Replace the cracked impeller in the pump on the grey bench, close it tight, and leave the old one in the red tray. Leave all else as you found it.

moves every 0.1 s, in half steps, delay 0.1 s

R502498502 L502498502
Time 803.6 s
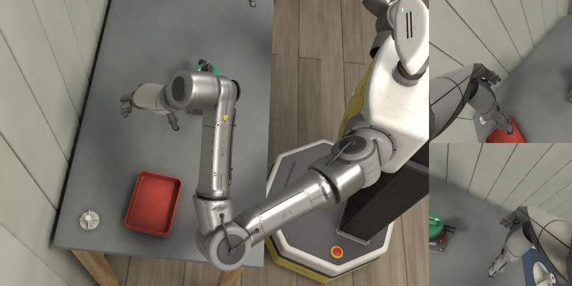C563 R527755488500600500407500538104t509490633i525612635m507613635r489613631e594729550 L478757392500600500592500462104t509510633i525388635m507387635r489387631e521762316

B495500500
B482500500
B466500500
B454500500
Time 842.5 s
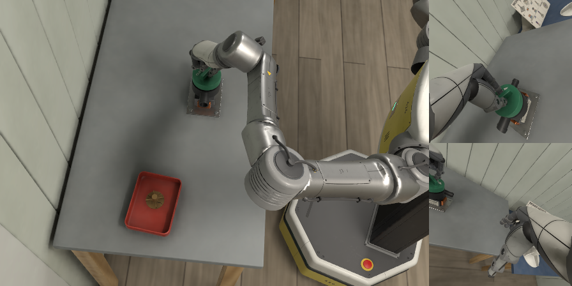C563 R572755505500600500407500538104t509490633i525612635m507613635r489613631e653733554 L511780443500600499574500432000t517459634i517436635m507451568r489453560e545719337

L502500498502540500500t500489497
L502500498502514500500t500489497
Lt500489497
L502500500t500490496
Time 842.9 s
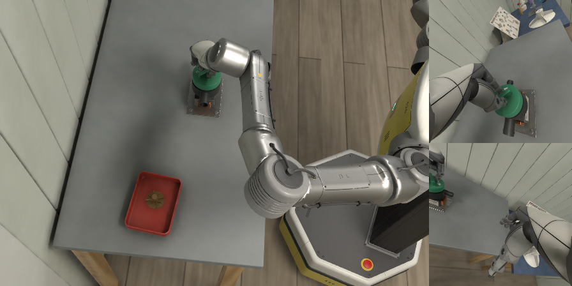C563 R572755505500600500408500538104t509490633i525612635m507613635r489613631e653733554 L511780442499600500549501413000t517459634i517436635m507451568r489453560e545721334

Lt500492497i501508497
L500500498t500497499i500503499
L500500498498500500500t500500501i500499500
L497498494t500501500
L491498493i500499500
L479498495500496500500t500501500i500499500
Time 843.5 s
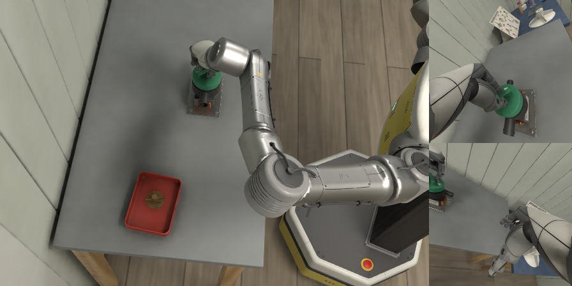C563 R572755505500600500408500538104t509490633i525612635m507613635r489613631e653733554 L511780442499600499549500413001t517460635i517434635m507451568r489453560e545721334

L470496505500492500500t500502500i500497500
L465496522502484500500t499507499i499493500m500501503r500501503e492498536
L468498538502478500500t498510498i499490500m500502505r500503507
L481498546500476502500t498512497i499489500m500501508r500503507
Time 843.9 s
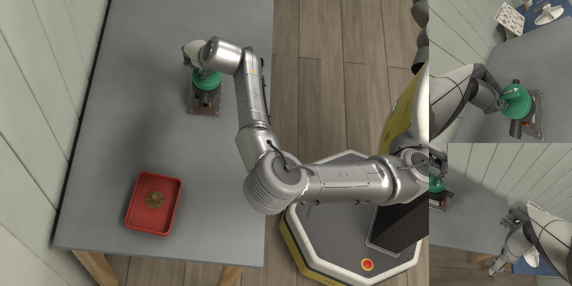C563 R572755504500600500408500538104t509490633i525612635m507613635r489613631e653733554 L505780443500600500555500416011t515468635i517431635m507452569r489453561e544722337

L498498547500476502500t499510498i500491500m500500505r500502507
L516498536500476502500t499505498i500496500m499500506
L532496523500476502500m499500504r500500503
L541498505500474502500t500500501i500501500m500500504
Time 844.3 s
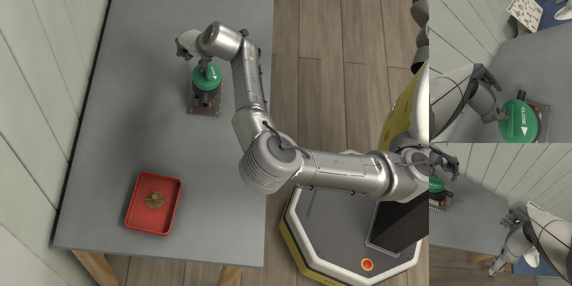C563 R571755505500600500407500538104t509490633i525612635m507613635r489613631e653733554 L502780452500600500569499427030t513482633i516419635m507453576r489457570e543721347

L540500485500474502500
L531500467500474500500
L517500455500476500500t499503501e507490481
L498502452500476500500e507492479
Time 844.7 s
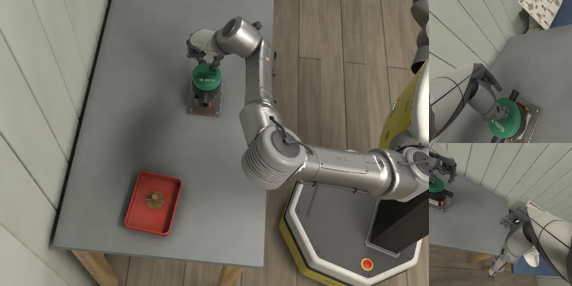C563 R572755505500600500408500538104t509490633i525612635m507613635r489613631e653733554 L510780451500600500581500441026t514479633i516420635m507453580r489456571e544718347

L482500454500476500500e503498483
L468498465500476500500e501500494
L460500476500476500500t500500501
L459500495498476500500
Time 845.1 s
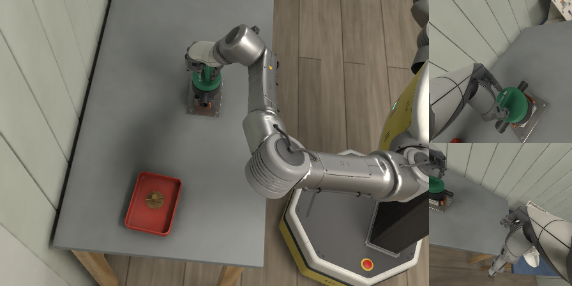C563 R572755505500600500408500538104t509490633i525612635m507613635r489613631e653733554 L507780442500600500590500457029t513482634i516420635m507453580r489456571e545717342

L463500510498476500500t501496500
L476498524500476502500t501493500
L489498532500476502500t501492499
L505498534500476502500t501491499
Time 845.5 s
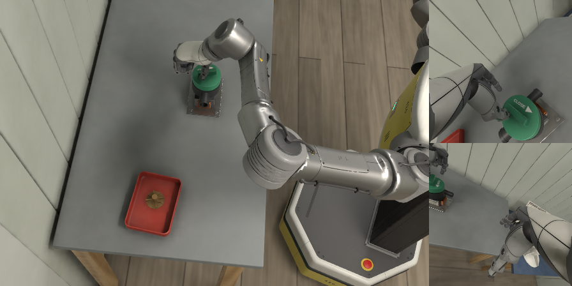C563 R572755505500600500408500538104t509490633i525612635m507613635r489613631e653733554 L499781443500600500597500474032t513484635i516420635m507453580r489456571e544717349

L521500529500476502500t501493499
L535500517500476502500
L543500501500476500500e509484529
L544500485500476500500t499503501
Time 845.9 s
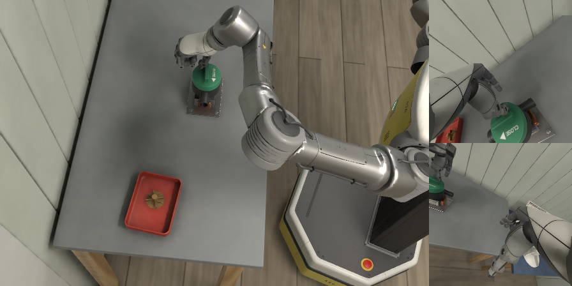C563 R572755505500600500408500538104t509490633i525612635m507613635r489613631e653733554 L502781449500600500600500492020t515473633i516420635m507453580r489456571e544716358

L538500470498476500500t499506501
L521500456498476500500t499508501
L506500450500476500500t499508501
L495500456500480500500t499507501
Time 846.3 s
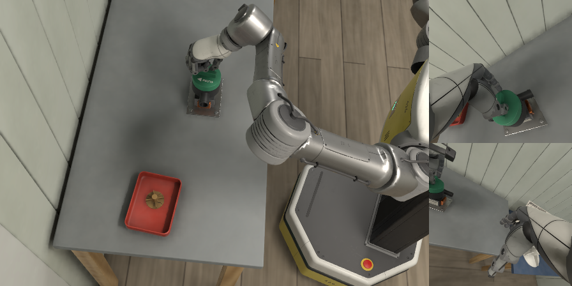C563 R572755505500600500408500538104t509490633i525612635m507613635r489613631e653733554 L508781445499600500600501507020t515473634i516420635m507453580r489456571e546713358

L487498470500484498500
L494500489
L505500503498498500500t500498499
L509498507t501497499
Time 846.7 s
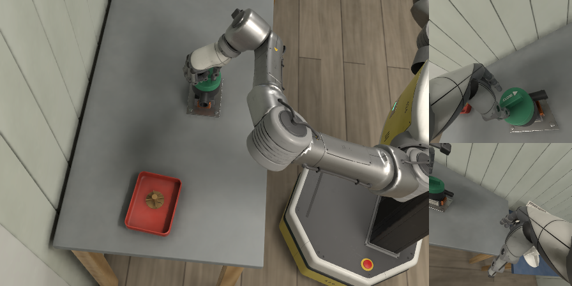C563 R572755505500600500407500538104t509490633i525612635m507613635r489613631e653733554 L507781438500600500598500522030t513483635i516420635m507453580r489456571e546713356

Lt500497499
hold
hold
L502500500i500501500
